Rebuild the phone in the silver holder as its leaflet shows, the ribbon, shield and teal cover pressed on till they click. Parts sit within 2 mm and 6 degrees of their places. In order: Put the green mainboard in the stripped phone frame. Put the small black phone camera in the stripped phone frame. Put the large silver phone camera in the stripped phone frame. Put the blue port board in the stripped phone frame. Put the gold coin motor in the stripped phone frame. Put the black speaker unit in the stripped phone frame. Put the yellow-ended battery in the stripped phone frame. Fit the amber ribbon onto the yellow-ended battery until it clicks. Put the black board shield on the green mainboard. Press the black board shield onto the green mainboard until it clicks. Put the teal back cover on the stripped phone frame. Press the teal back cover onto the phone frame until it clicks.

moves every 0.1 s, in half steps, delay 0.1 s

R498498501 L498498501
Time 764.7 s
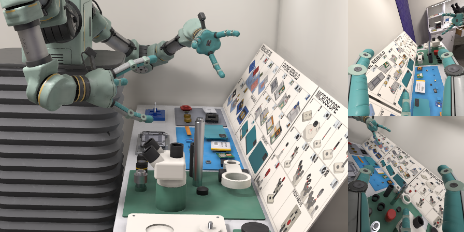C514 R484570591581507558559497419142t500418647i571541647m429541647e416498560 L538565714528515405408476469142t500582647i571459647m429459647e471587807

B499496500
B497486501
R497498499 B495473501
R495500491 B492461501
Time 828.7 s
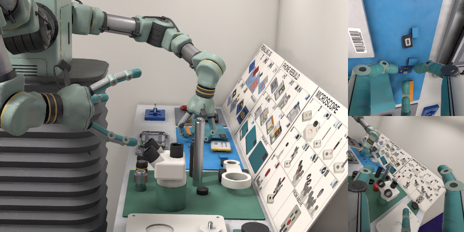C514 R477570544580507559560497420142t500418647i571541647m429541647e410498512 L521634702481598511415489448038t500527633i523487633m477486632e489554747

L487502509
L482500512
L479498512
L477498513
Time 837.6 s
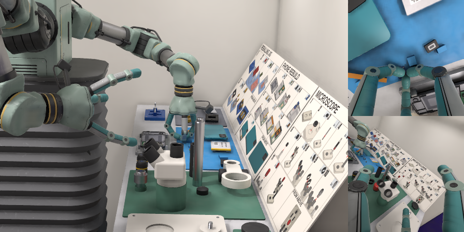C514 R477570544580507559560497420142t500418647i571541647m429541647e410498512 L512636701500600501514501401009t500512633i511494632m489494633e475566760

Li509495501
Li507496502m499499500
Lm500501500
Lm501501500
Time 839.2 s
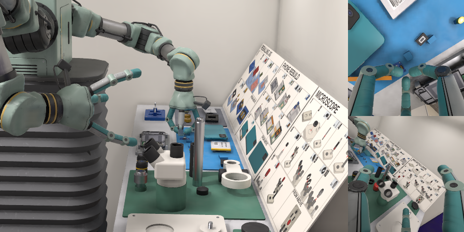C514 R477570544580507559560497420142t500418647i571541647m429541647e410498512 L512631702500600500482501402014t500516631i513492631m488493631e476561762

L497494504500550500500t500501501e501494502
L497492504500550500500
L497494504500550500500
L498494505500548500500
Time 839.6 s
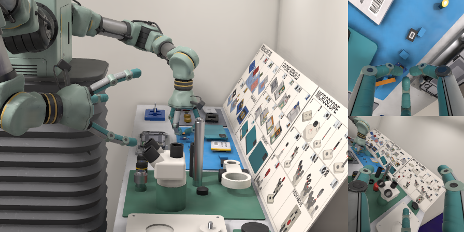C514 R477570544580507559560497420142t500418647i571541647m429541647e410498512 L512631702500600500455500411016t500517633i514492633m486492633e476559762

L498494505500548500500
L498492505500548500500
L497492506500548500500
L497492506500544500500
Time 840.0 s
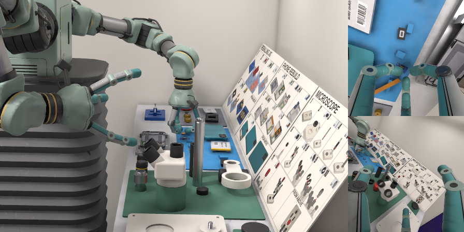C514 R477570544580507559560497420142t500418647i571541647m429541647e410498512 L511630703500600500433500426016t500517633i514492633m486492633e477557763

L498492505500534500500
L498494505500522500500
hold
hold
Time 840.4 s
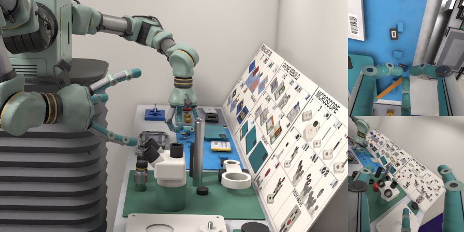C514 R477570544580507559560497420142t500418647i571541647m429541647e410498512 L511629704500600500422501437016t500517633i514492633m486492633e477555763

L498498501
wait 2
L499498503497488499500t500508500i507495500m492496500
L502500504494474497500t500510501i509494500m490495500
L503500505493464495500t500509500m492495500
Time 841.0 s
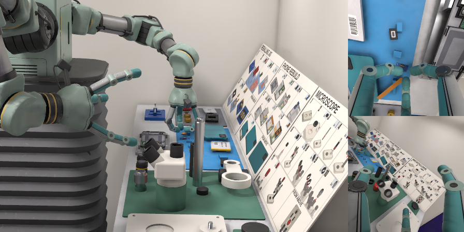C514 R477570544580507559560497420142t500418647i571541647m429541647e410498512 L512629704500600500424500435024t500521633i517490633m483490633e476555764

L503500505493458495500t500504500
L500500504492456493500
L500500504492456493500
L500500504492456493500
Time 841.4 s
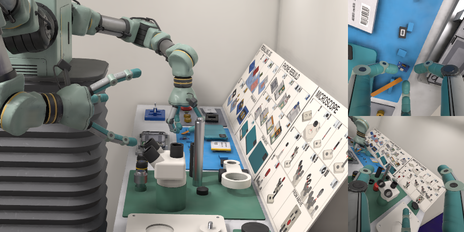C514 R477570544580507559560497420142t500418647i571541647m429541647e410498512 L512629704504600496441499419038t500527633i523487633m477487633e473558766

L500500504492456493500
L502500504490456494500
L500500504490454494500
L502498504492454493500
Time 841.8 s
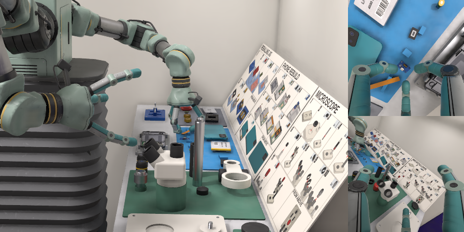C514 R477570544580507559560497420142t500418647i571541647m429541647e410498512 L513630705509599493462497408038t500527633i523486633m477486633e470561768

L499500503492456493500
L502500504492456493500
L500500504493456495500
L502498504493458495500
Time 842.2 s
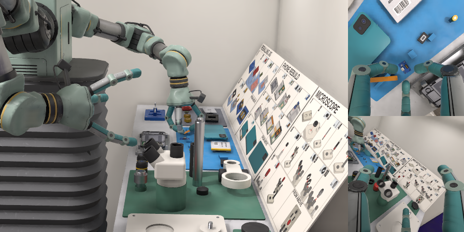C514 R477570544580507559560497420142t500418647i571541647m429541647e410498512 L514630705515598491489493401038t500527633i523486633m477486633e468563769

L502502504493462495500
L502508504494472497500
L499516503
L499520503
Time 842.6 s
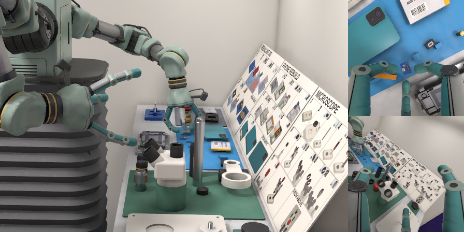C514 R477570544580507559560497420142t500418647i571541647m429541647e410498512 L514631705518598491505490401038t500527633i523486633m477486633e466566770

L498520501
L498516501
L500510500
L505504497
